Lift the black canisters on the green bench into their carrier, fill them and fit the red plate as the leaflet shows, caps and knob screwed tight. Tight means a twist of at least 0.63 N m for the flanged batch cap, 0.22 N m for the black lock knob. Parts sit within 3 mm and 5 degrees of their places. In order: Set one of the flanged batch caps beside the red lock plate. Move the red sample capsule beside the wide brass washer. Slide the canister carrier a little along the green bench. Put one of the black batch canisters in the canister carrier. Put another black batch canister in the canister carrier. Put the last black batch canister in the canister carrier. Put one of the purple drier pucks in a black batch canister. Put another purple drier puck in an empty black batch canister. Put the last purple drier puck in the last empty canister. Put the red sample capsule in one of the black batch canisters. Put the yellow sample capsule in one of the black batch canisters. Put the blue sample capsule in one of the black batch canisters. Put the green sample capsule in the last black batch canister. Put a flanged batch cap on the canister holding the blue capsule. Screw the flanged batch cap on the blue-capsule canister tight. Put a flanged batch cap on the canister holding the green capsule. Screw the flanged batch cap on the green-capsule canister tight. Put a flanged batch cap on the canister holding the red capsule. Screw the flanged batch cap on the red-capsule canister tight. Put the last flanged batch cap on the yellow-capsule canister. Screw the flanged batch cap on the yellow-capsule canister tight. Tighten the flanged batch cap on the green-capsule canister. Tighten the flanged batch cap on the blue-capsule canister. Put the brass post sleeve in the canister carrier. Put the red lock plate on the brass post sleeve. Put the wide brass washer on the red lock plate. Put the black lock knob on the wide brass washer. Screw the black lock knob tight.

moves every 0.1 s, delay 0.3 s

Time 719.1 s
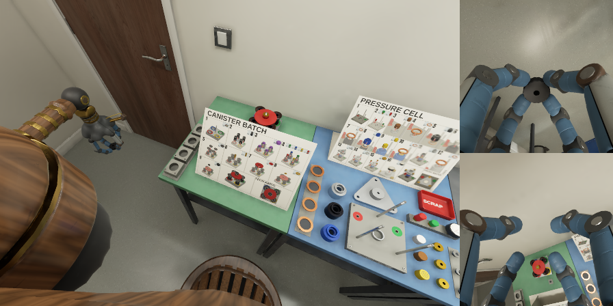C555 R614489381524564573499575434060t500460679i539500678m500540679r461500679e649508265 L364687395499600500594501466032t500526678i526500678m500475677r475500677e345604293

L545476508499498499500
L547482513500498500500
L548488517500498500500
L547493520e519500539
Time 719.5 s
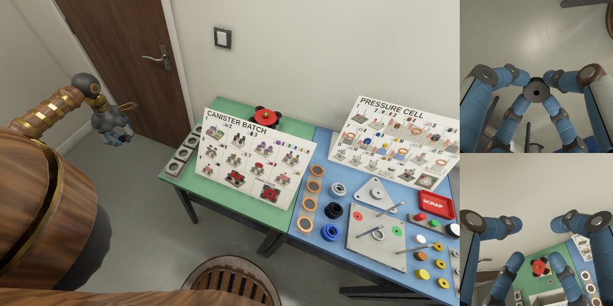C555 R614489381524564573499575434060t500460679i539500678m500540679r461500679e648508265 L383673396499600500595501469032t500526678i526501678m501475677r475500677e346600300

L546496522500499499500e521499540
L546497523500498499500e524501540
L546498523500498500500e526501539
L546498523501498500500e528500538
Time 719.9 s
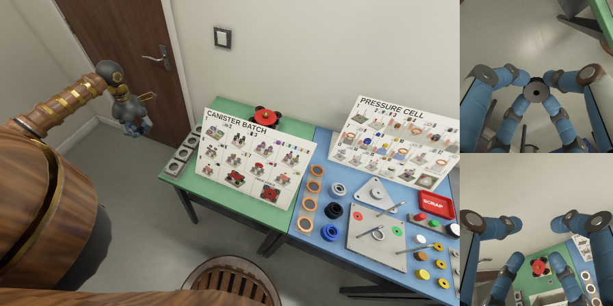C555 R614489381524564573499575434060t500460679i539500678m500540679r461500679e648508265 L403669404499600500596501471032t500526678i526501678m501475677r475500677e354600315

L546497523e529500536
L546497523501499500500e532500536
L546497523501498500500e534498536
L546497522e535497534
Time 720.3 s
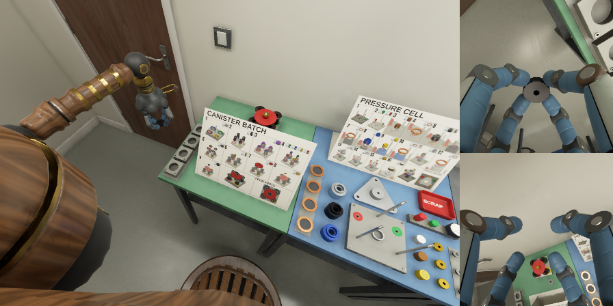C555 R614489381524564573499575434060t500460679i539500678m500540679r461500679e648508265 L424669415499600500597500475032t500526678i526501678m501475677r475500677e366600332

L546497522501499500500e537497532
L546497522501498500500t501489495i480498489m501517491r517499491e539495531
L547496520501498499500
L546495517501498499500
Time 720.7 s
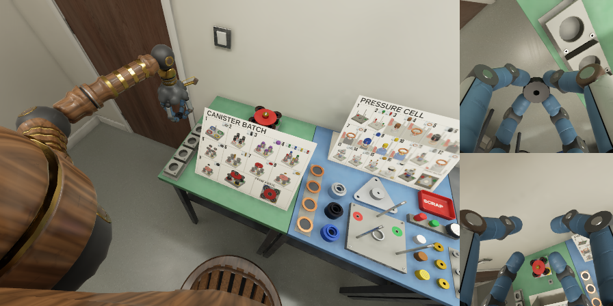C555 R614489381524564573499575434060t500460679i539500678m500540679r461500679e648507265 L444668426499600499597501477032t500526678i526501678m501475677r475500677e381599346

L544495513501498500500
L542494510e536494520
L541493507501498500500e534493517
L541493504501498500500e534494515
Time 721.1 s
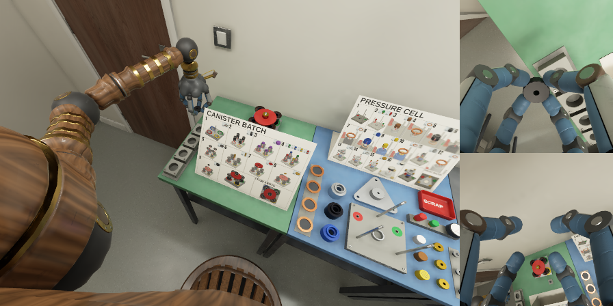C555 R614489381524564573499575434060t500460679i539500678m500540679r461500679e648507264 L465667434500600499598500480032t500526678i526500678m500475677r475500677e398597357

L542492502501498500500e535495514
L542491500501498500500e535496512
L542491498501498499500e534495511
L542491496501498499500e534495510
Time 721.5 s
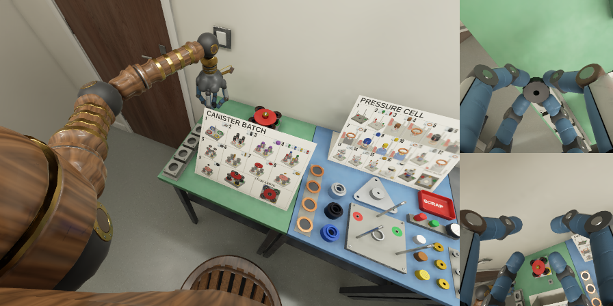C555 R614489380524564573499575434060t500460679i539500678m500540679r461500679e648508264 L483664438499600499599501483032t500526678i526500678m500475677r475500677e412594364

L542491495501498500500e536495509
L542491495500498500500e538494508
L541491495500498499500e537493507
L538492494501498499500
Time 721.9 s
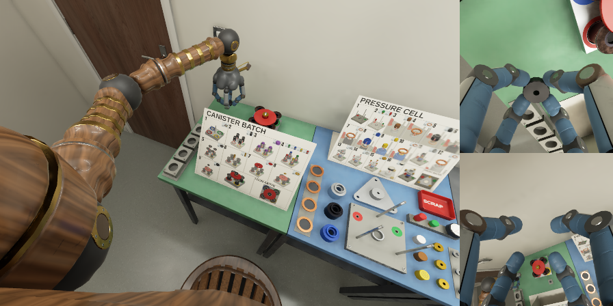C555 R614489380524564573498575434060t500460679i539500678m500540679r461500679e648508264 L502661437499600500599500486032t500526678i526500678m500475677r475500677e426592368

L535493494501498500500
R498499498 L532495492
L530497489
L529498487e524498500
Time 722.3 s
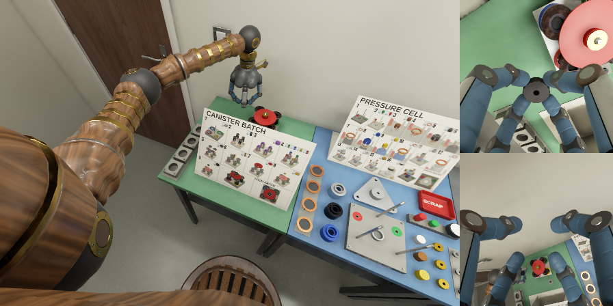C555 R614489380524564573498575434060t500460679i539500678m500540679r461500679e648508264 L520658435500600500599500489032t500526678i526500678m500475677r475500677e440590370

L528499487e524497500
L526499487e525498500
L523500488
L513500492
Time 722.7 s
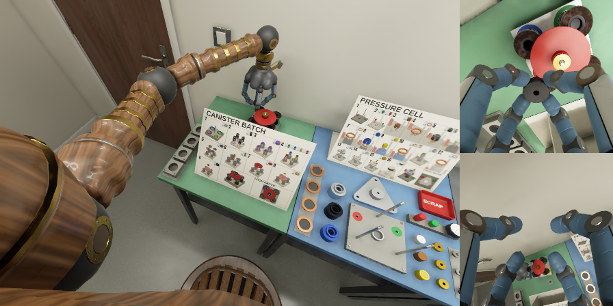C555 R614489380524564573498575434060t500460679i539500678m500540679r461500679e647507264 L534656431499600500600501490032t500526678i526500678m500475677r475500677e450588370

Lt501489495m501518491r516500492
L498499499t501489495
Lt501489495i479498489r516499492
L499499499t501489495
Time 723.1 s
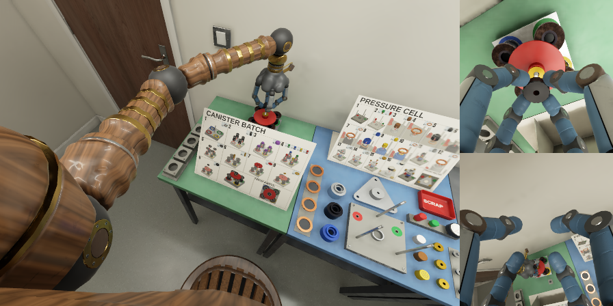C555 R614489380524564573498575434060t500460679i539500678m500540679r461500679e647507264 L542657427499600500600501490032t500526678i526500678m500475677r475500677e454589370

Lt501489495
L499499499t501489495i479499489
L498499499t501489495
Lt501489495
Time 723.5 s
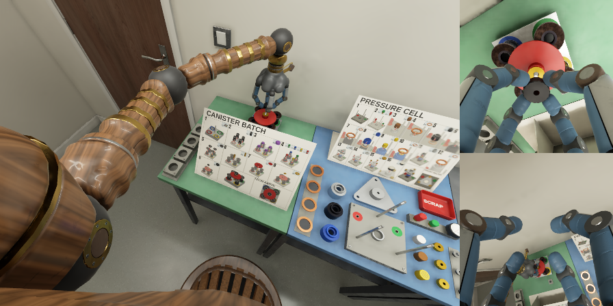C555 R614489380524564573498575434060t500460679i539500678m500540679r461500679e647507264 L542657427499600500599501490032t500526678i526500678m500475677r475500677e454589370

Lt501489495
Lt501489494
Lt501489494
L498505499t501489495
L498514499t501489495
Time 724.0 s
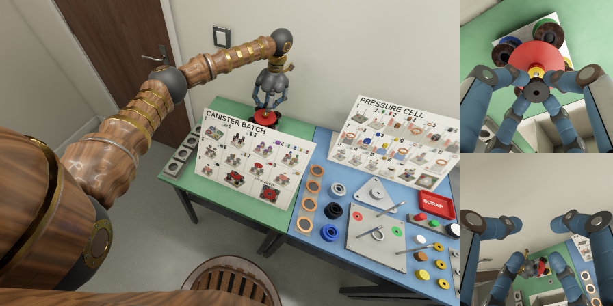C555 R614489380524564573498575434060t500460679i539500678m500540679r461500679e647507264 L542657427499600500599501490032t500526679i526500678m500475677r475500677e454589370

L498519499t501489495
L498518499t501489495
L498513499t501489494
Lt501489494
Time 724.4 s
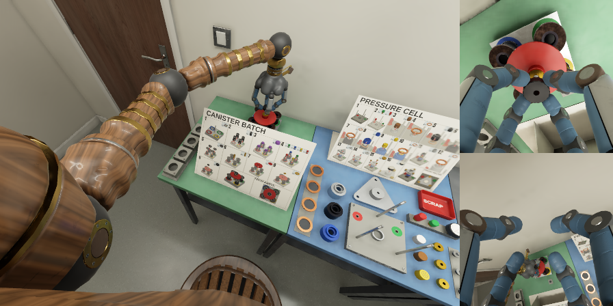C555 R614489380524564573498575434060t500460679i539500678m500540679r461500679e647507264 L542662427499600500599501490032t500526678i526500678m500475678r475500677e455592369

Lt501490494i480499489m502518490
Lt501490495
Lt501490495
L499499499500511500500t501490495e504491502
L499500499500529500500t501490495
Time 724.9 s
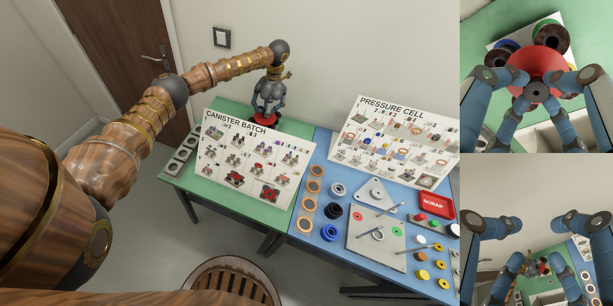C555 R614489380524564573498575434060t500460679i539500678m500540679r461500679e647507264 L542666427499600500600501490032t500526678i526500678m500475678r475500677e455594369

L499500499500542500500t501490495e503492501
L499500499499546499500t501490495i481499490r516498492
L499500499499546499500t501490495i480500489e504495501
L499500498500546500500t501490495
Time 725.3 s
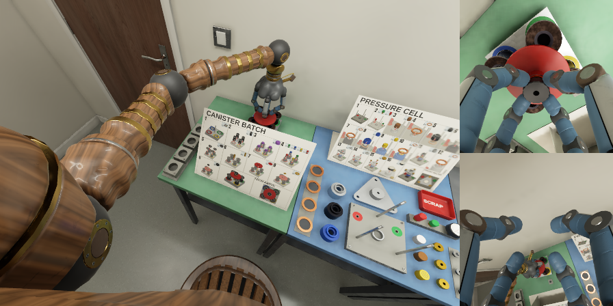C555 R614489380524564573498575434060t500460679i539500678m500540679r461500679e647508264 L542666427499600500588501453032t500526678i526500677m500475677r475500677e454590370

L499500498500546500500t501490495
L499500498500546500500t501490495i481499490m502519490e504496500
L499500498500546500500t501490495
L499500498499546500500t501490495
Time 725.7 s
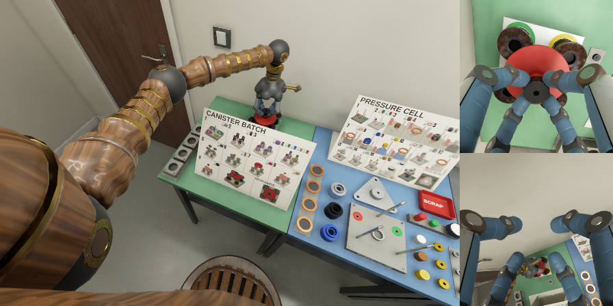C555 R614489380524564573498575434060t500460679i539500678m500540679r461500679e647507264 L542666427500600500536500407032t500526678i526500677m500475677r475500677e454588370

L499500498499545500500t501490496i480500490e506496500
L499500498500545500500t501490496m502518491
L499500498500546500500t501490496
L499500498500546500500t501490495i479500489m502519490e505497500
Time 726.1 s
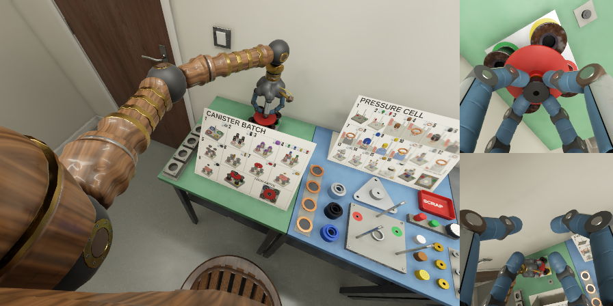C555 R614489380524564573498575434060t500460679i539500678m500540679r461500679e647508264 L542666427500600500466500406032t500526678i526500677m500474677r475500677e454586371

L499500498500546500500t501490495
L499500498500546500500t501490495i480500490
L499500498500546500500t501490495i480500489e507497501
L499500498500546500500t501490495
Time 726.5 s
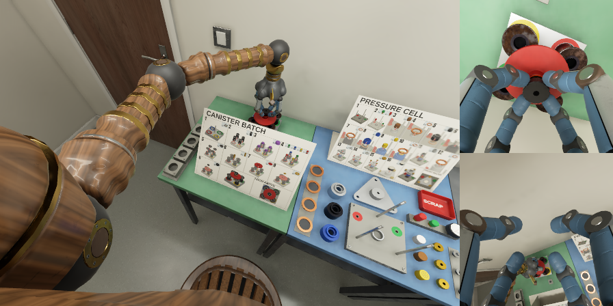C555 R614489380524564573498575434060t500460679i539500678m500540679r461500679e647508264 L542666427500600500413500451032t500526678i526500677m500474678r474500678e454584371

L499500498500546500500t501490495m503519490
L499500498500545500500t501490495e505498500
L499500498500545500500t501490495
L498500498500546500500t501490495i481500490
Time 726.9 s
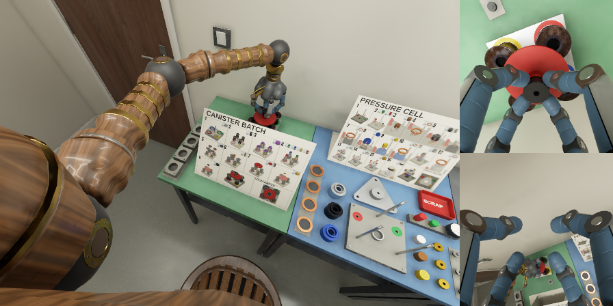C555 R614489380524564573498575434060t500460679i539500678m500540679r461500679e647508264 L542666427500600500402500521032t500526678i525500677m500475678r474500678e454583371

L498500499500546500500t501490495e505499500
L498500499500546500500t501490495i480500489
L498500498500546500500t501490495i481500490e504498500
L498500499500546500500t501490495
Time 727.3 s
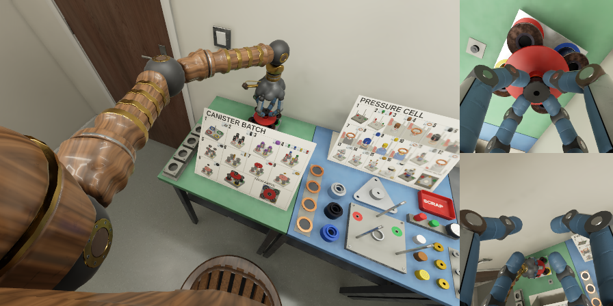C555 R614489380524564573498575434060t500460679i539500678m500540679r461500679e647508264 L542666427500600500439500579032t500526678i526500677m500475677r474500678e453582372

L499501499500546500500t501490495i480499490
L499500499500545500500t501490495i481499490e505501499
L498500499500545500500t501492496i485500492m502515492r513498494
L498501499500546500500t500497499i494500498m501506498r505499498e505499500
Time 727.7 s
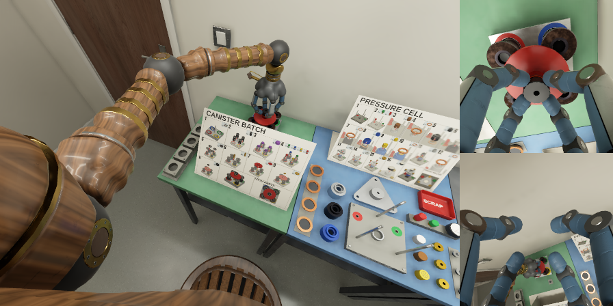C555 R614489380524564573498575434060t500460679i539500678m500540679r461500679e647508264 L542666427500600501507499600032t500526678i526500677m500475677r475500678e453581372

L498501499500545500500t500501500i501500500m500499500r499500500
L499500499500532500500t500501500
L499501499500513500500t500502500i501500500m500498500r498500500
Lt500502500i501500500m500498500r498500500
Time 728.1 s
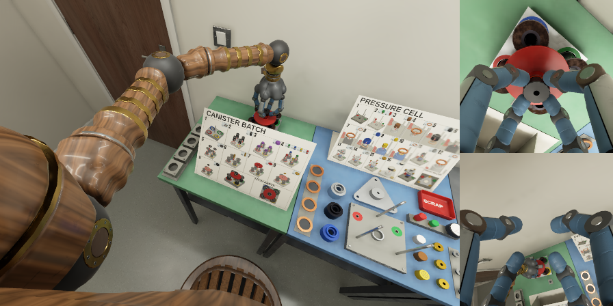C555 R614489380524564573498575434060t500460679i539500678m500540679r461500679e647508264 L542666427500600500570500572034t500527679i527500678m500474678r474500678e453580372

Lt500504500i504500500m500496500r496500500
Li504500499
hold
L498498499t500501500i502500501m500498501r498500501
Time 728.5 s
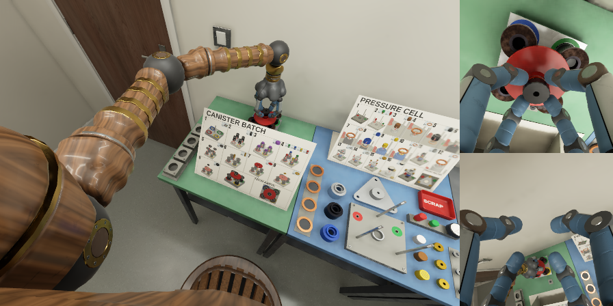C555 R614489380524564573498575434060t500460679i539500678m500540679r461500679e647507264 L542667427500600500578500563039t500530679i529500678m500471678r471500678e453580372

Lt500501500m500498501r498500501
L498498500t500501500i501500501m500498501r498500501
Lt500501500m500498500
L498499499i501500500
Lm500499500r499500500
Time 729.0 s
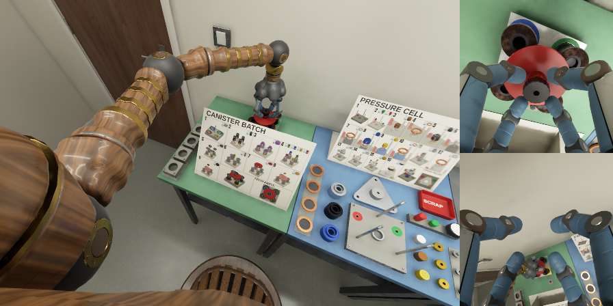C555 R614489380524564573498575434060t500460679i539500678m500540679r461500679e647507264 L542666427500600500577500563045t500533679i533500679m500468679r468500679e453580372

L499499499500494500500
L499498499500476500500e505500499
L499498499500460500500
L499498499500455500500e506502499
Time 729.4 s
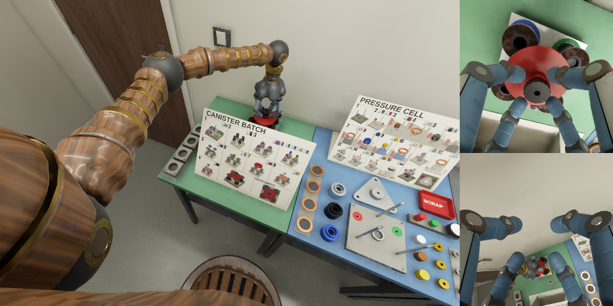C555 R614489380524564573498575434060t500460679i539500678m500540679r461500679e647507264 L542666427500600500575500566047t500533679i534500679m500467679r467500679e453580372

L499499499500454500500
L498499499500454500500e505503499
L498500498500454500500
L499499499500454500500e506502499
